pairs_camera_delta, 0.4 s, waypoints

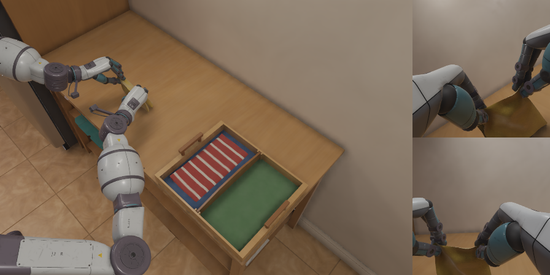R -283 -179 1348, -13 -27 95, 72 -68 -9, 0, tips 20 51 152, 29 69 157, 7 54 151. L -360 -247 1388, 50 22 84, -64 75 18, 0, tips 21 -46 154, 26 -65 155, 6 -59 153. Base. Camera 1114, -1 -59 -81

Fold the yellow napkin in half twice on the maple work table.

R: position x=-23 y=+30 z=+2 rotation rx=+5.1 ry=+3.8 rz=-2.9 thumb thumb_x=+5 thumb_y=+28 thumb_z=-13 index index_x=-1 index_y=-28 index_z=-12 middle middle_x=+0 middle_y=-3 middle_z=-1 | L: position x=-25 y=+31 z=+3 rotation rx=+4.7 ry=+4.0 rz=-3.0 grip=+1 thumb thumb_x=+3 thumb_y=-26 thumb_z=-10 index index_x=+3 index_y=+19 index_z=-8 middle middle_x=+1 middle_y=+5 middle_z=-3 | base forward=+0 left=+0 turn_left=+0.0
